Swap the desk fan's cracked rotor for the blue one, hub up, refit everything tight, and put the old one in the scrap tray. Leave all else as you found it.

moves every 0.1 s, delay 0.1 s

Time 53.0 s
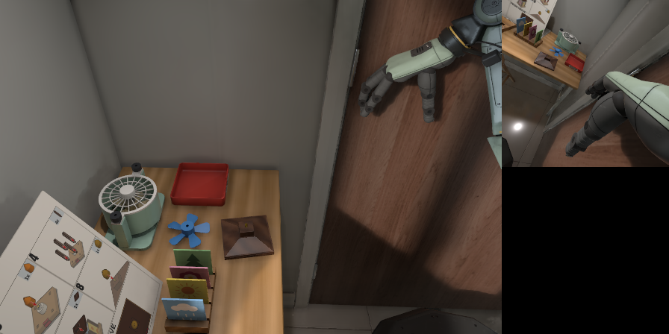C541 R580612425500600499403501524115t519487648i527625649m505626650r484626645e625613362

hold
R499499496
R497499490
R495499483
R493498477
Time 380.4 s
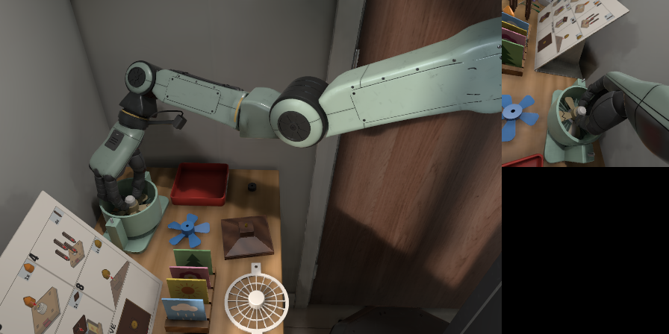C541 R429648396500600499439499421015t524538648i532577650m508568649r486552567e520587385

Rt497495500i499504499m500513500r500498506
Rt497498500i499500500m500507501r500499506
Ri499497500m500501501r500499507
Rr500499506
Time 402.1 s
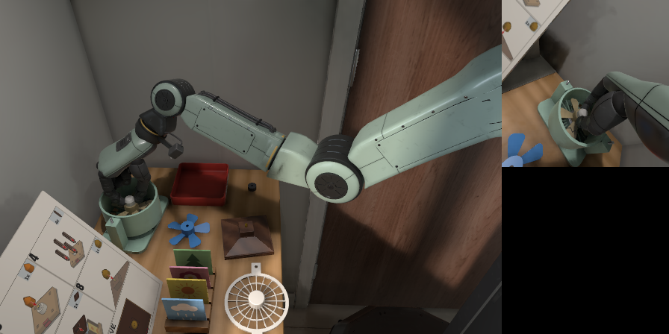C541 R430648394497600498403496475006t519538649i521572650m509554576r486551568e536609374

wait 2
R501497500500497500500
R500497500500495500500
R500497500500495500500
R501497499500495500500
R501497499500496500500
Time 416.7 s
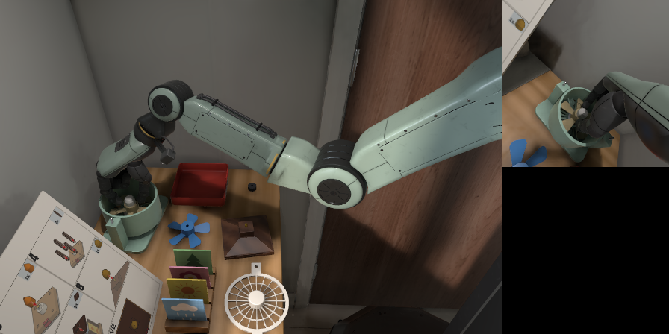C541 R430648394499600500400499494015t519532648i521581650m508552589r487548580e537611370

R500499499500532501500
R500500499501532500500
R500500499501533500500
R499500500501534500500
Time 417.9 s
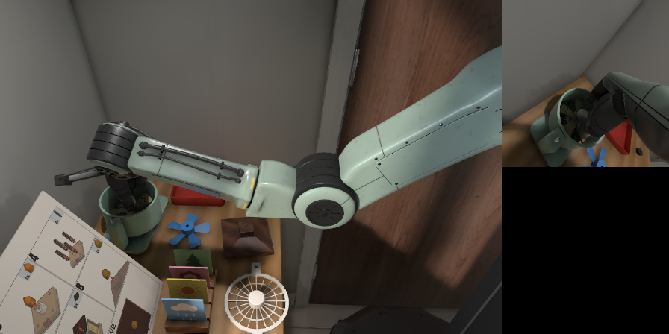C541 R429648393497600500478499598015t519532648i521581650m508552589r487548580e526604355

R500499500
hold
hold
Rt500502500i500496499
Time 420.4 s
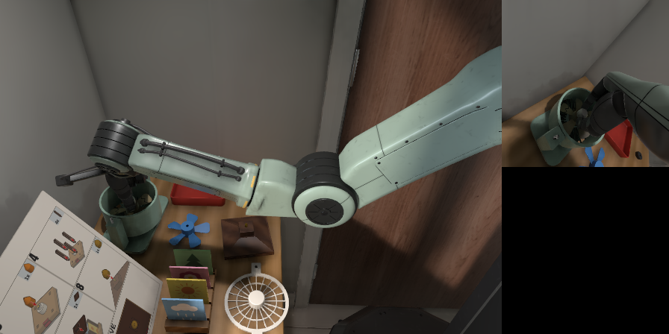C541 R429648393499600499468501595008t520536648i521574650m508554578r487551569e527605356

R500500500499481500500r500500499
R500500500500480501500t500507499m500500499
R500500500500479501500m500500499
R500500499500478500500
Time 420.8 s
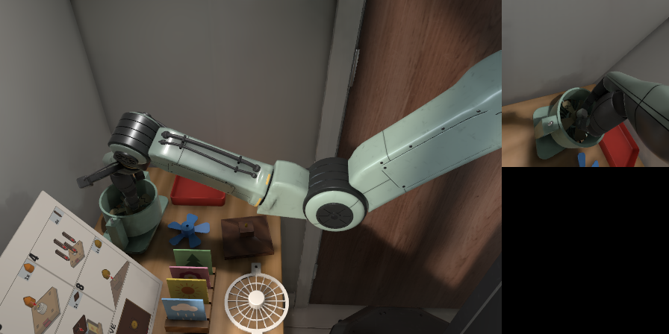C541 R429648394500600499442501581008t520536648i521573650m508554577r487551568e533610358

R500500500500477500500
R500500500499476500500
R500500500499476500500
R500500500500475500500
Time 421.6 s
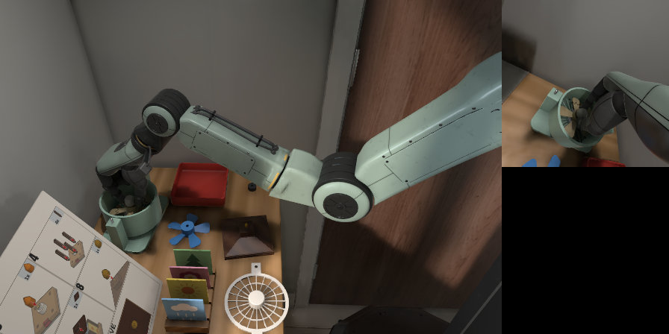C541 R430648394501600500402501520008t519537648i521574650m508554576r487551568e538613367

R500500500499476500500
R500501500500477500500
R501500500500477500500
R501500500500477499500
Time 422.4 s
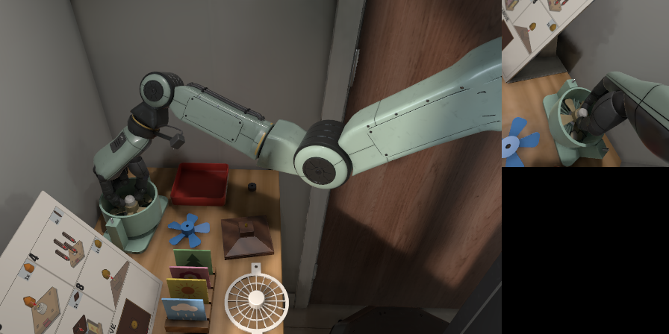C541 R430648394501600501413501451008t519537648i521574650m508554576r487551568e530603377

R501500500500484499500
R501500500500486499500
R500500500500489500500
R500500501500491500500
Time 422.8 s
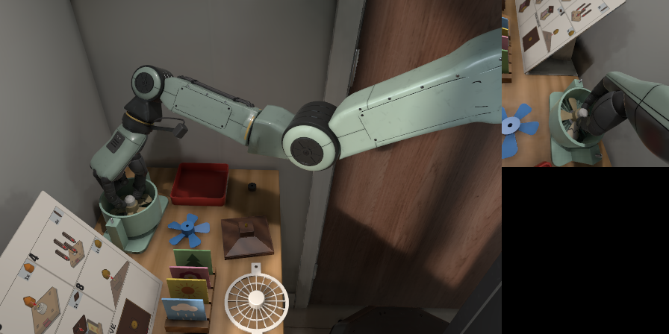C541 R430648394501600502428502431008t519537648i521574650m508554576r487551568e525595381

hold
hold
hold
Rt501504499i500495499
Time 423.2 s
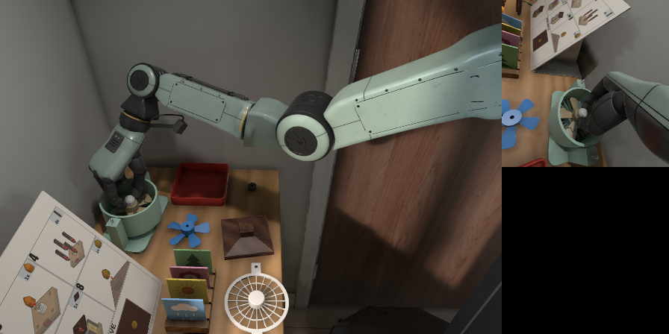C541 R429648395500600502433502425008t519537648i521575650m508554576r487551568e523592382

Rt500501500i500499500
Rt500499500i500501500
hold
Rt500499500
Rt500498500i500501500
Rt500496500i500503500
Rt500497500
Ri499503500m500500501r500500501
Rm500499506r500498506
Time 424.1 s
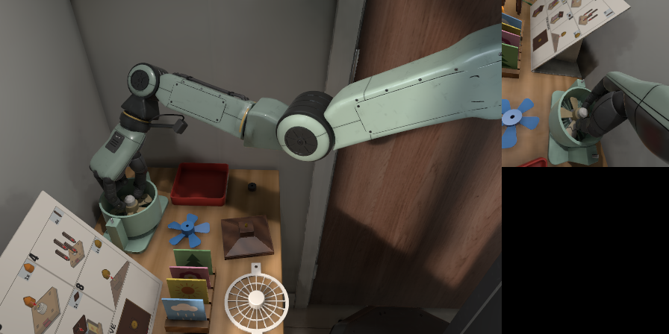C541 R430648395501600502433502426014t519533649i521579650m508554576r487551568e523592383

Rm500498509r500499506
Rm500499508r500499507
Rm500501505r500499506
Rm500501504r500499505
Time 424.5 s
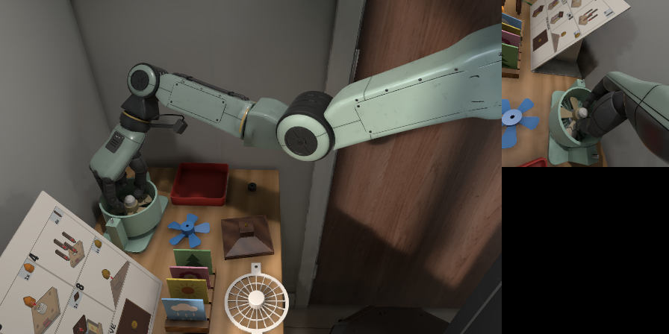C541 R430648395501600502433502426014t519533648i520581650m508552584r487550574e523592383

hold
R500499500500502500500m500500502
R500499500499508500500m500500502r500500501
R501500500499515501500
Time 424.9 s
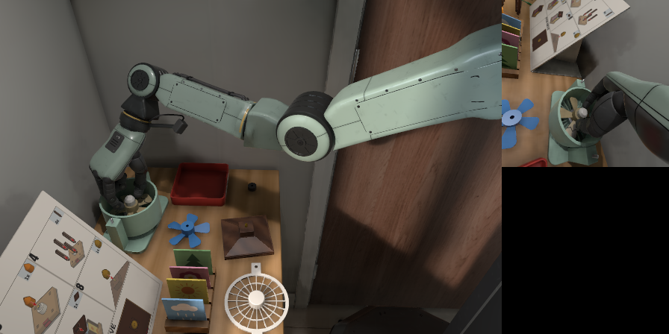C541 R429648395501600502432502426015t519533648i520581650m508553588r487549579e523592382

R500501500500521501500
R500501500500525500500
R500500500500528501500
R500500499500531501500
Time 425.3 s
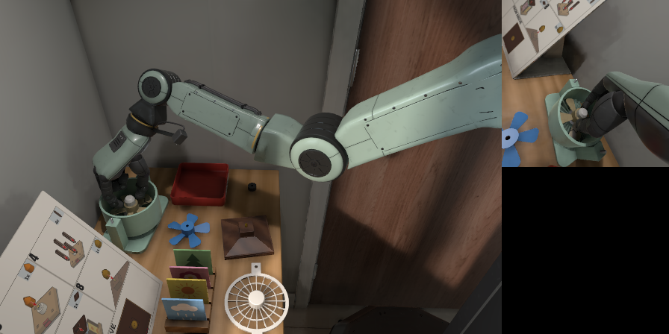C541 R430648395500600500413501450015t519533648i520581650m508552590r487549580e530602378

R500500499500532501500
R500500500501533501500
R500500499501533500500
R500500499500533500500
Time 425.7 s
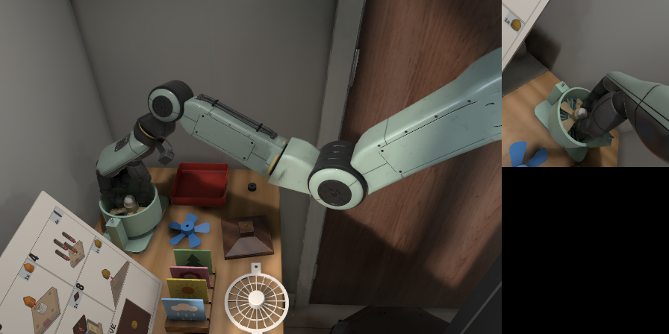C541 R430648394499600500400499497015t519533648i520581650m508552590r487549580e538611370

R500500500500533501500
R500500500501532501500
R499500500501533500500
R499500499501533500500
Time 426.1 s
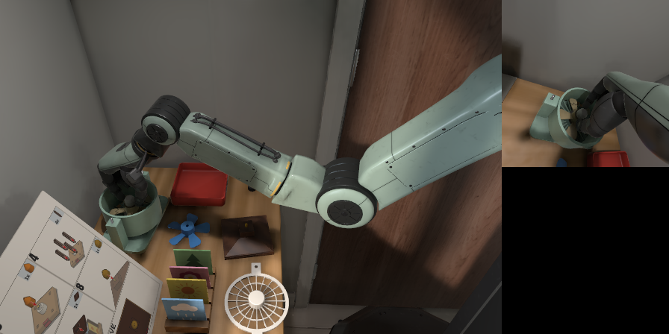C541 R429648394498600500411498546015t519533648i520581650m508552590r487549580e539614363

R499500499501533500500
R500500499500532500500
R500500499500530500500
R500500499501528500500
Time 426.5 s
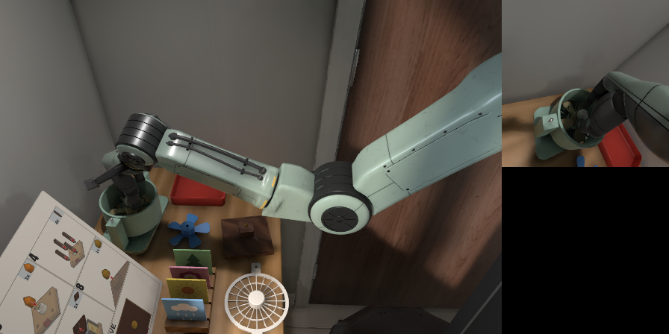C541 R429648393497600500445498583015t519533648i520581650m508552590r487549580e533611357

R500500500500524499500
R500499500498520498500
R500499501498514498500
hold
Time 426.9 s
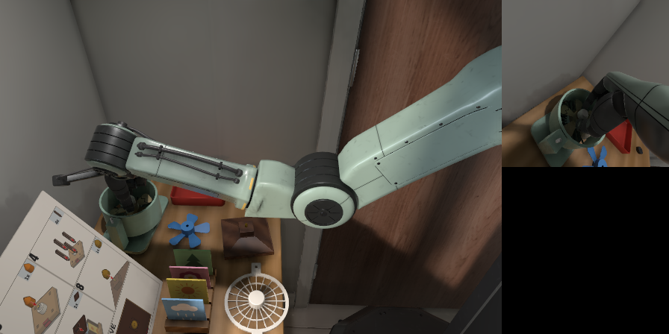C541 R429648393497600500480499598015t519533648i520581650m508552590r487549580e525603355

R501500500500501499500
hold
hold
R500500499500500500500t501503500i501495500
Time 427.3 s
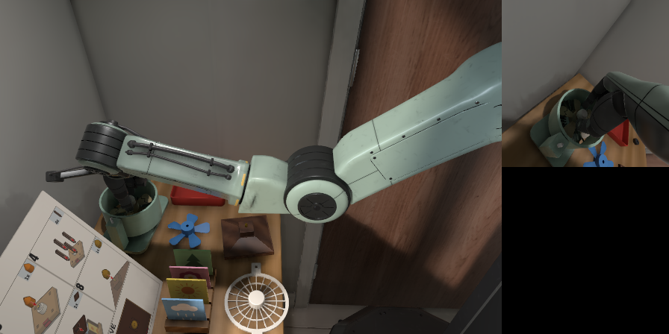C541 R429648393498600500485500599015t519533648i520581650m508552590r487549580e523601355

R501500498t501505500i501493500
Ri501493500
Rt500504500i500493500
Rt500501500i500496499
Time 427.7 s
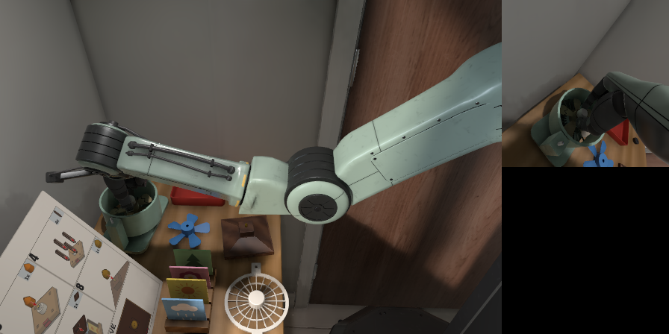C541 R429647393498600500485500599009t520536649i521576651m508553590r487549580e523602355

R500501500t500504499i501493498m500500497r500500498
Rt500506498i501493497m500499496r500500496
Rt500508498i501491498
Rm500500496r500500496
R500500499500496500500m500500496r500500497
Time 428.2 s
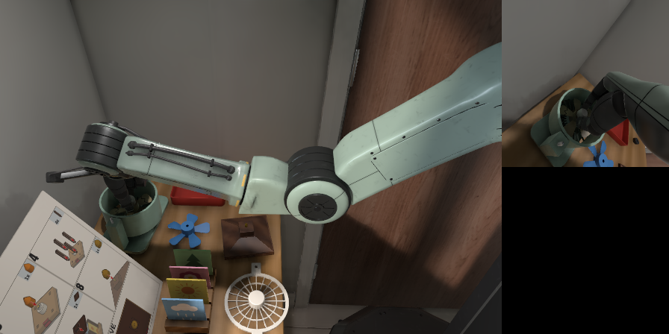C541 R429648393498600500485500599007t519537648i521574650m508552586r487549576e523602355

R500500500500491500500t501506499m500500496r500500497
R500500500500488500500t501506499m500500496r500501497
R500500500500487500500
R500501500500485500500m500501497r500501497
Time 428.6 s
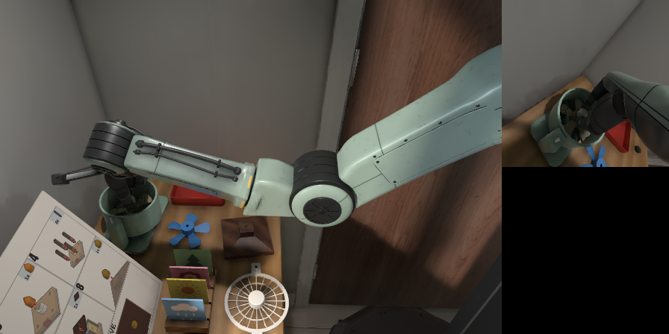C541 R429647393498600500474500597007t520537649i521574651m508552581r487549572e526604355

R500501500500483500500
R500500499500481500500
R500500499500480500500
R500501500500479500500
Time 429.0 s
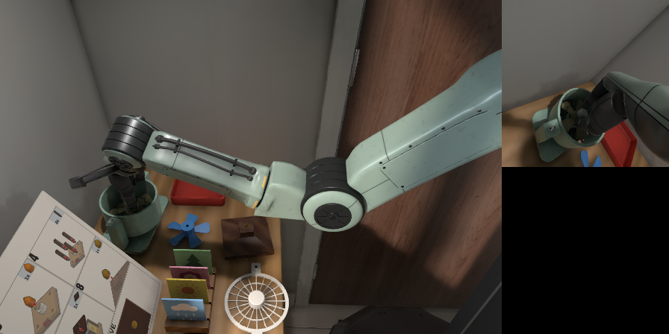C541 R429647393499600500450500587008t520537649i521574651m509553579r487550570e531609357

R500500500500478500500
R500500500500477500500
R500500500499476500500
R500500500499476500500
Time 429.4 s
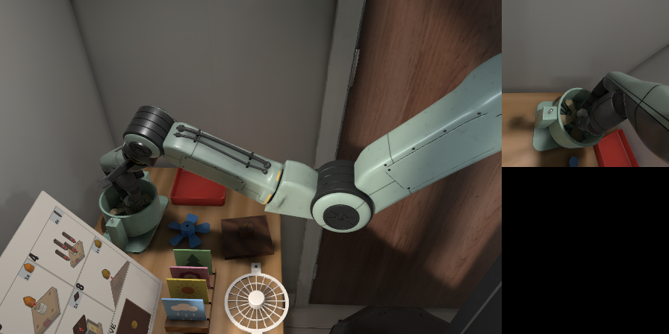C541 R429647393500600500424500565008t520537649i521574651m509553578r487550569e536613360

R500501500500476500500
R501501500500475500500
R501500499500475500500
R500500500500475500500
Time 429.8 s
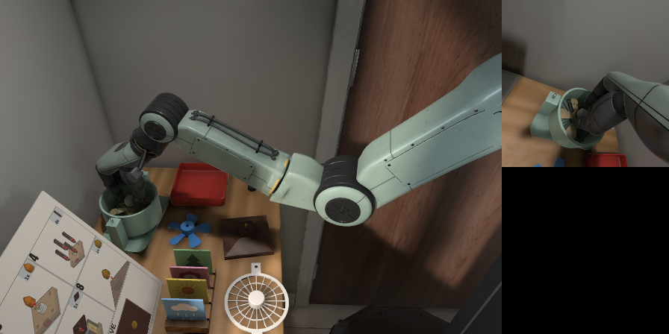C541 R430647393500600500405500532008t520537649i521574651m509553578r487550569e538613365

R500500500500475500500
R501500500500475500500t499507498m500500499r500501500
R501500500500476499500
R500500500500477499500
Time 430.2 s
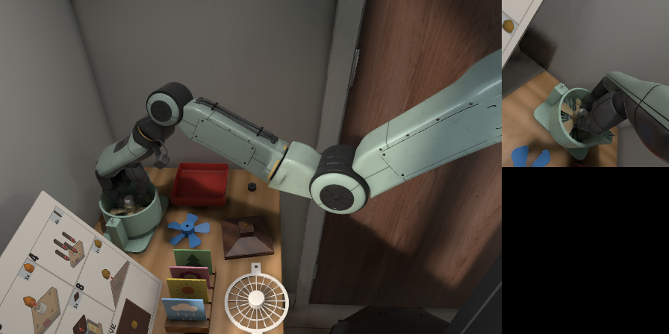C541 R430647394500600501400500493007t520537649i521574651m509553578r487550569e537611370

R500500501500478500500
R500500500500479500500
R501500501500480500500
R500500501500481500500
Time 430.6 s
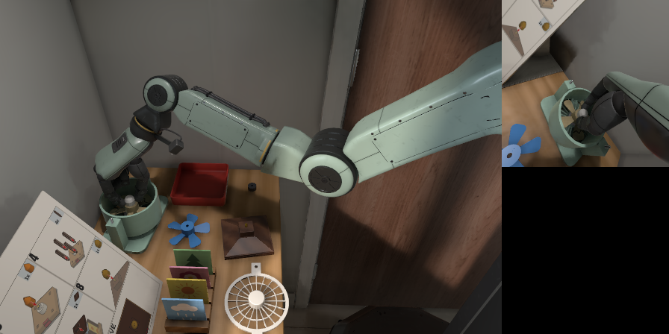C541 R430648394500600502408501460007t520537649i521574651m509553578r487551569e533605375

R500500500500482499500
R501500500500484499500
R500500501500486500500
R500500501500488500500
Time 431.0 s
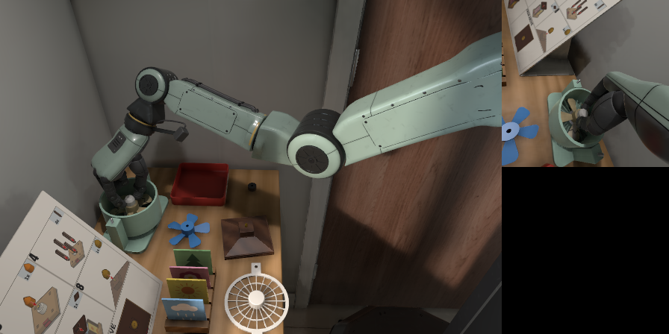C541 R430648394499600502423501436007t520537649i521574651m509553578r487551569e527599380

R501500500500490500500
hold
R500500501
R500500501500500499500
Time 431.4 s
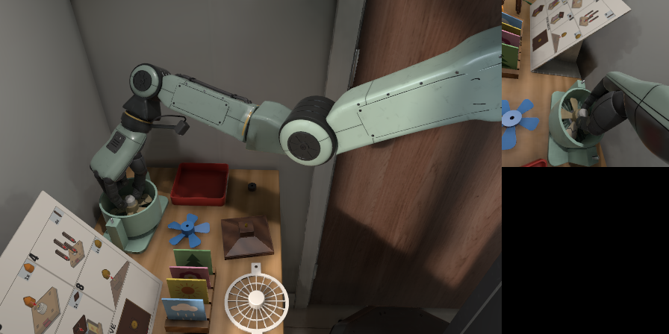C541 R430648394499600502433501426007t520537649i521574651m509553578r487551569e524594382

hold
hold
Rt499505499i501493498
Rt500502500i501498500
Rt500499500i500501500
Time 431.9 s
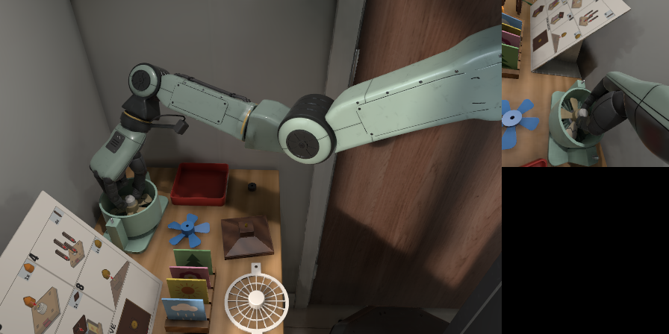C541 R430648394500600502433501426008t520537649i521574651m509553578r487551569e524593382

R500500500
Rt500499500
Rt500499500i500501500
Rt500497500i499503500
Rt500494500i499507499m500500502r500499503
Rt500496500i499505499m500499506r500499506
Ri500502499m500499504r500498507
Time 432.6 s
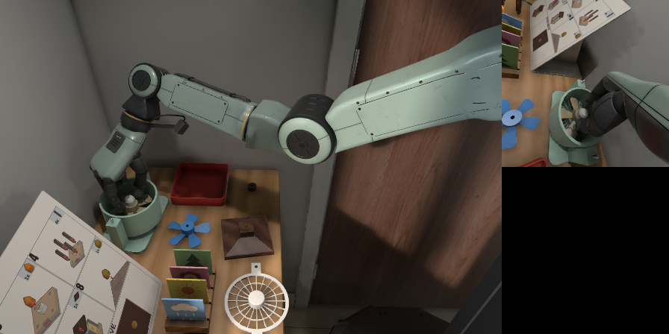C541 R430648395500600502433501426016t519532649i520580651m509553579r487550571e524593382

Rt500501500m500497505r500499506
Rm500498505r500499504
Ri500499500
hold
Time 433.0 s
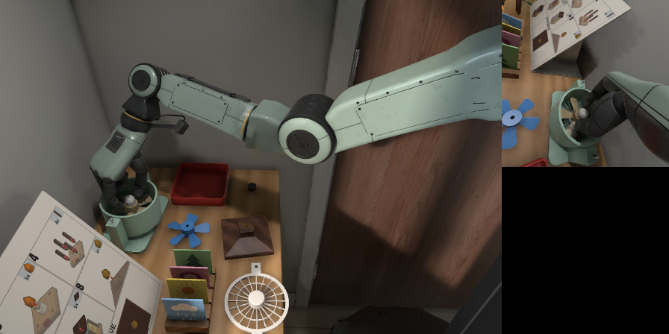C541 R430648394500600502433501426014t520532649i520581650m509550586r487548579e524593382

Rm499501502r500500501
R500500500500501500500
R500499500500507501500m500501501
R500499500500514501500m500501501
R501500500499519500500m500501501
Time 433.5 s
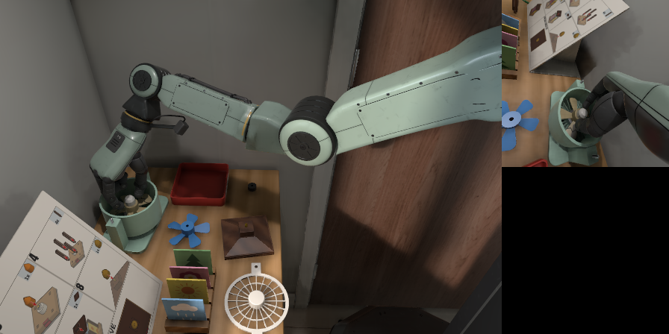C541 R430647395499600502430501429014t520532649i520581650m508551588r487548580e525595381

R500500500499524501500m500501501
R500501500500528501500m500501501
R500501500500530501500
R500500499500532501500
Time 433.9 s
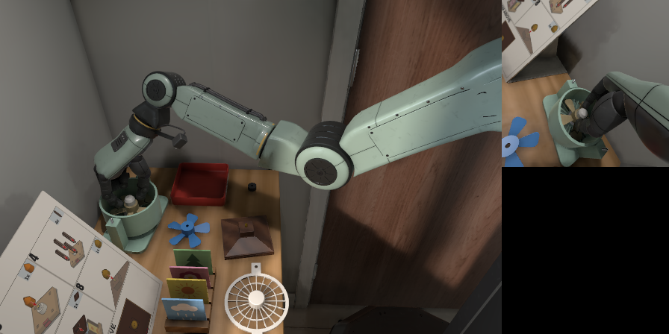C541 R430647394499600501409500458015t520532649i520581650m508552589r487548580e533605376

R500500499500533501500
R500500499500533501500
R500500500500533501500
R500500500500532500500
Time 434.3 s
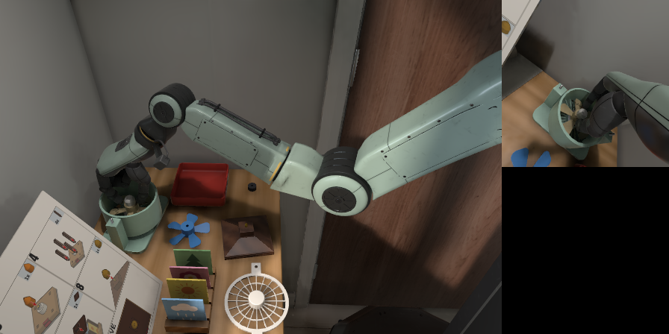C541 R430647394498600501400498507015t520532649i520581650m508552589r487548580e539613368

R500501500501532500500
R500500500501533501500
R500500500500534501500
R500500500500533500500
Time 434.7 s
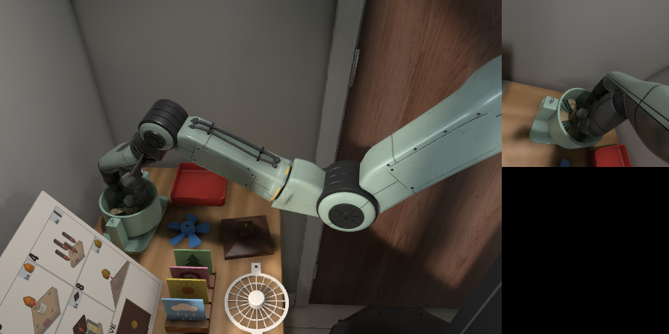C541 R430647394497600501416497555015t520532649i520581650m508552589r487548580e539614361

R500500500500532500500
R500500499501531500500
R500500499501528499500
R501500500500525499500
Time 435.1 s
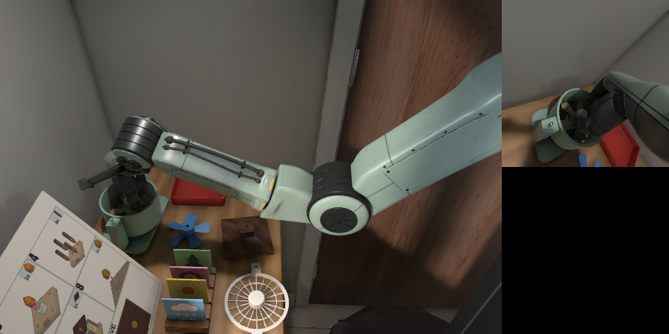C541 R429647393496600501453497588015t520532649i520581650m508552589r487548580e532610356

R500500500498521498500
R499500500497516498500
hold
R500500499500502499500
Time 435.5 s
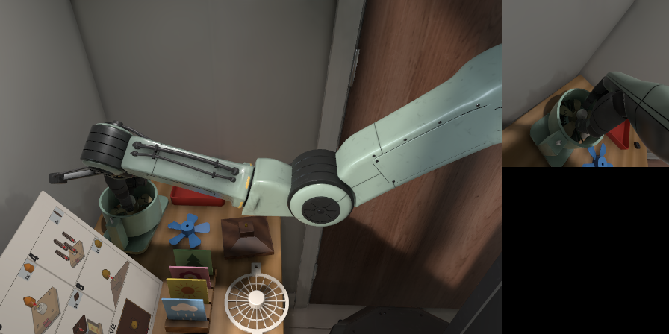C541 R429647393498600500484500599015t520532649i520581650m508552589r487548580e524602355

R501499499500500499500
R500499500
hold
Rt500503500i500498500
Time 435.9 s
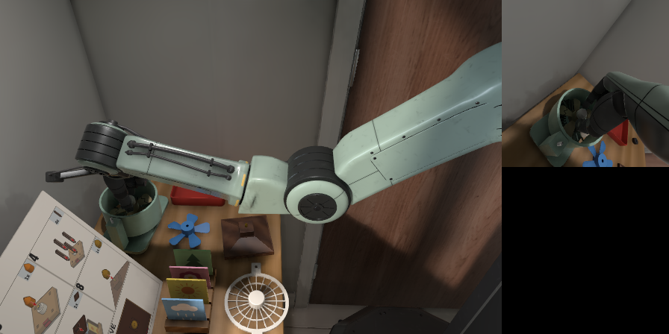C541 R429647393499600500485500599015t520532649i520581650m508552589r487548580e523601355

R500500501t500505500i500495500
R501500501t500505500
Rt499500500i501495500
Rt500499500i501495500
